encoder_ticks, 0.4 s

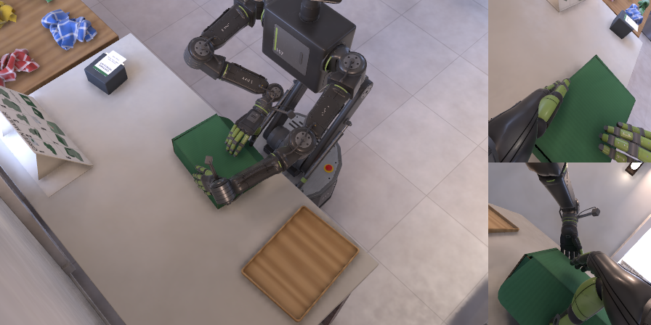R joints 91 -2 -116 119 16 -103 121, 417 90 882, 54 9 -84, 83 13 55, 96, tips 17 -11 122, 21 106 124, 4 107 126, -13 107 121, -28 104 102. L joints 79 14 -72 29 111 -99 -1, 535 104 891, -82 -25 -52, -55 61 57, 30, tips 55 -104 75, 27 -145 96, 5 -153 102, -17 -145 98, -40 -123 85. Torso joints 353. Base. Camera 1124 794 2506, -36 -35 -87, -72 70 1
3081,2026,729,3402,2226,875,3419,96,17,-11,122,21,106,124,4,107,126,-13,107,121,-28,104,102,2949,2208,1234,2379,3309,923,2040,30,55,-104,75,27,-145,96,5,-153,102,-17,-145,98,-40,-123,85,353,0,0,2048

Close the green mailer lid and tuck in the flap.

3073,2028,725,3390,2210,880,3414,96,14,-7,122,21,106,124,4,107,125,-13,107,122,-28,104,102,2948,2206,1233,2373,3308,923,2036,29,56,-104,75,27,-144,95,5,-153,102,-17,-144,97,-40,-123,85,354,0,0,2048
